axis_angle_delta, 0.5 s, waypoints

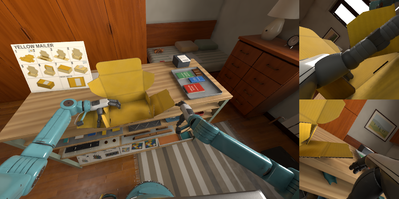R 481 -190 829, 37 17 -91, 93 -14 35, 96, tips 15 -12 123, 21 105 124, 4 106 125. L 549 176 819, 19 -54 -82, -24 79 -57, 60, tips 122 0 32, 21 -74 125, 8 -76 126. Base. Head -4 48. Camera 155 -6 1333, 67 -5 -74, -7 -100 0

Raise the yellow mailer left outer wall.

right position: 0.1 0.0 -0.1; rotation: -0.22 0.98 0.01 0.1; thumb: 0.0 0.0 0.0; index: 0.0 0.0 0.0; middle: 0.0 0.1 0.0
left position: -0.4 -0.1 -1.6; rotation: 0.14 0.93 -0.35 1.7; gripper: 4.4; thumb: 0.0 0.0 0.0; index: 0.0 0.1 0.0; middle: -0.6 1.2 -0.3
base: 0.0 0.0 0.0
